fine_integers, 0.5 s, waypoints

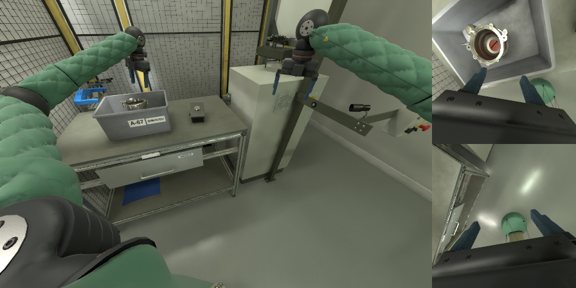R 794 30 339, 0 0 -100, 0 -100 0, 110. L 702 795 303, -11 19 -97, 15 -97 -21, 72. Camera 141 44 559, 69 34 -64, 44 -90 0
79356,3030,33894,31391,6,-31,11000,70231,79508,30254,-29240,-2429,1413,7237

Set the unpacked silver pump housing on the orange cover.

79343,3015,33905,31391,5,-26,11000,65797,74154,32876,-29234,-2388,1485,10586
